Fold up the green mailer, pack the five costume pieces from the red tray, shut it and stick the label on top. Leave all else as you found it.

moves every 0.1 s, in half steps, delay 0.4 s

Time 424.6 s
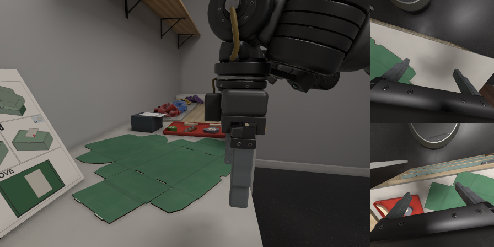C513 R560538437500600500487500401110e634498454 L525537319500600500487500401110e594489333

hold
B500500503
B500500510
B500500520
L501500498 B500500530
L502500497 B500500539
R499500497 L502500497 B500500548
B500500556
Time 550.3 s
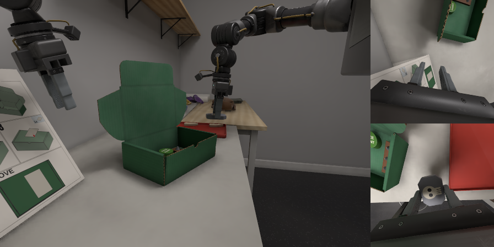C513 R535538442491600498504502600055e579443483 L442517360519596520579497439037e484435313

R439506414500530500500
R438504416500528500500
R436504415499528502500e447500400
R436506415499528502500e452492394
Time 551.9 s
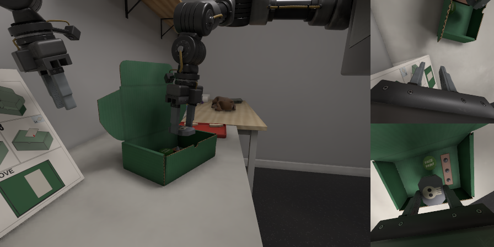C513 R504539394492600503560503580055e546446434 L442517360519596520579497439037e484435313

hold
R499520502
R496556502
R496582502
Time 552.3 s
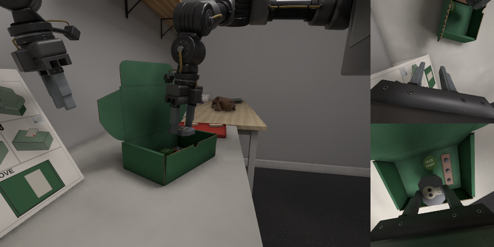C513 R504539394492600503560503580055e546446434 L442517360519596520579497439037e484435313

R501590503
R502576501
R501554503
R499528502502502501514
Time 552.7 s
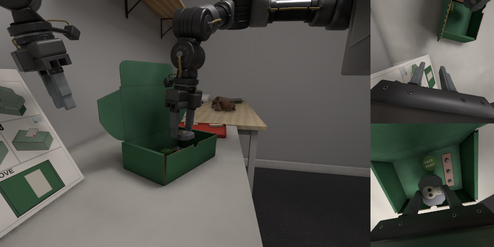C513 R503544394492600503560502580055e545450433 L442517360519596520579497439037e484435313

R500512500500500500507
R500502500500500500500
hold
hold
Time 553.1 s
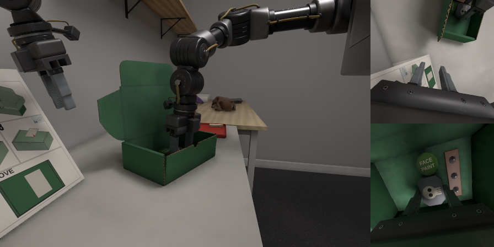C513 R503560395492600503560502580055e545461431 L442517360519596520579497439037e484435313

hold
hold
hold
R502458501
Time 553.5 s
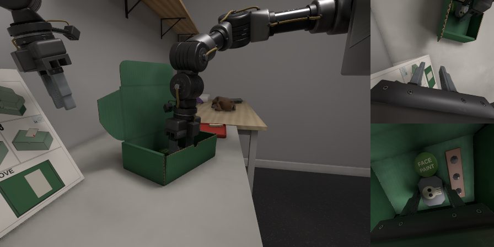C513 R503562395492600503560502580062e545462431 L442517360519596520579497439037e484435313

R502414504
R507394508e504418525
R518402517500498500500
R536430542500494500500
R557462570500490500500
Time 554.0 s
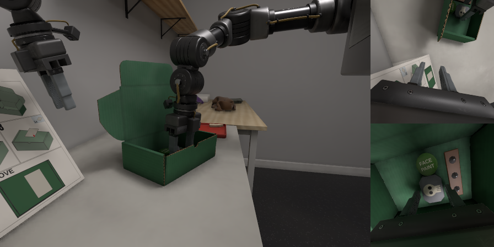C513 R503556395492600503560502580062e545460432 L442518360519596520579496439037e484435313

R566486586500488500500
R566494589502486501500
R569498593502486501500
R569500593502488501500e569486597
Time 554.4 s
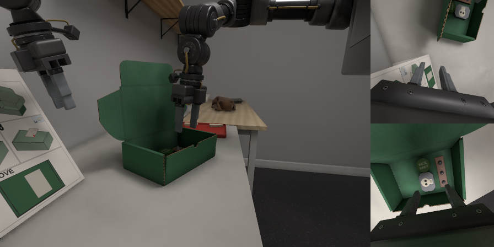C513 R508538401491600503558502582062e548445440 L442517360519596520579497439037e484435313

R563498594500488500500e572488588
R560498597502486501495e577492583
R552502599501486503500e583496580
R546506600501484503495e585500572
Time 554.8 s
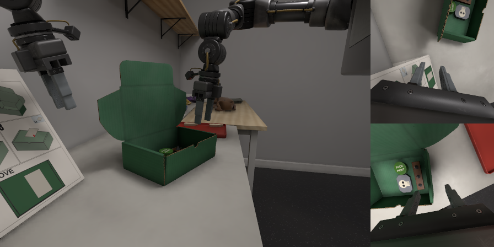C513 R522537420489599503550503587062e558442461 L442517360519596520579497439037e484435313

R536508606501484503504e584504562
R528510608502484501504
R519512608501484503500
R515512606501482503497
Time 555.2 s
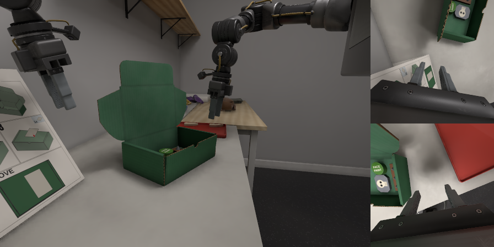C513 R534537441487599502541503591057e574440479 L442517360519596520579497439037e484435313

R513514606502482504500
R511514610502482504500
R508514606502482504500e545508519
R507518603502484504500e536506514
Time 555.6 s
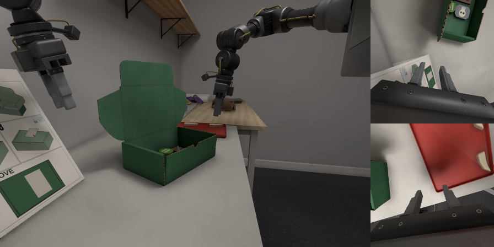C513 R539539463485599501529503596048e592442492 L442517360519596520579497439037e484435313

R505526600502484504500e525514510
R504536593501486503500e513524505
R500548560501490503500e496530500
R500558528502494501500
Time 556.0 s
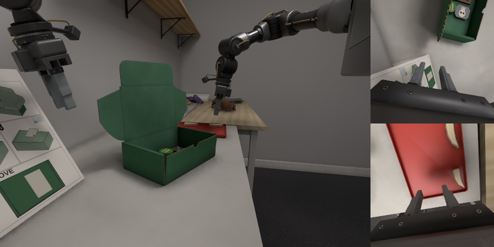C513 R541542486483599500516502599048e604444497 L442517360519596520579497439037e484435313

R499540509
hold
hold
hold
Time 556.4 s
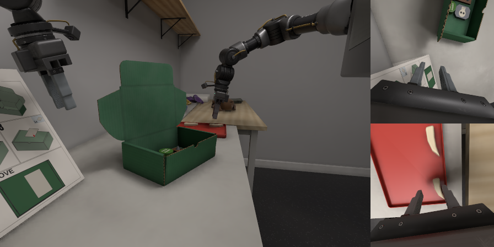C513 R541551502482598499507503600048e607449499 L442517360519596520579497439037e484435313

R500500500500500500495
hold
R498500499500500500495
R501498498500500500495
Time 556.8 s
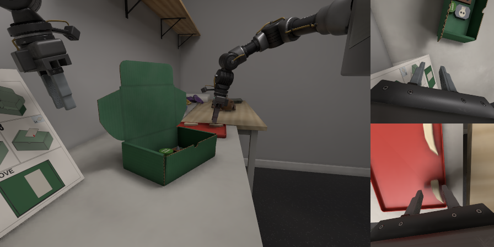C513 R541555503481598499506502600048e606452498 L442517360519596520579497439037e484435313

R501498498500500500495
R500500500500500500495
R500500500500500500495
R500500500500500500495
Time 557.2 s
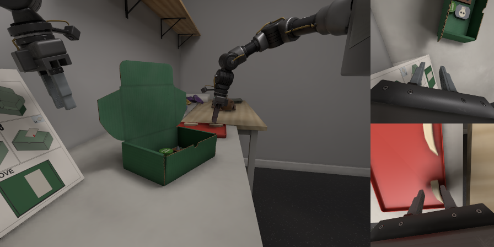C513 R541555503482598499506502600038e605452498 L442517360519596520579497439037e484435313

R502500501500500500497
R504504505
R507512511500502500500e507516504
R506526510e506530501
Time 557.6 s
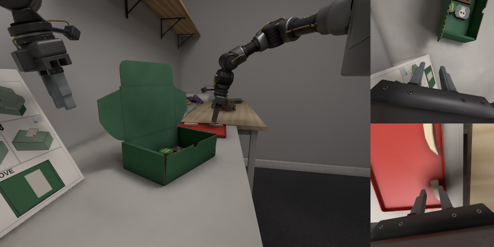C513 R541555503482598499506502600028e605452498 L442517360519596520579497439037e484435313

R503536506
R501526503
R501522498500500500495
hold
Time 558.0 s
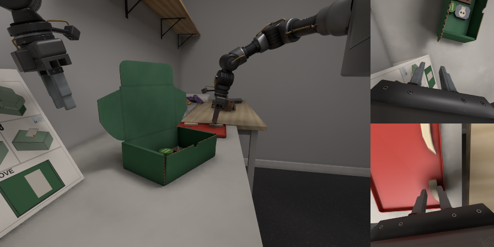C513 R542557504482598499507502600027e606453499 L442517360519596520579497439037e484435313

hold
R503522499497500498495
hold
hold
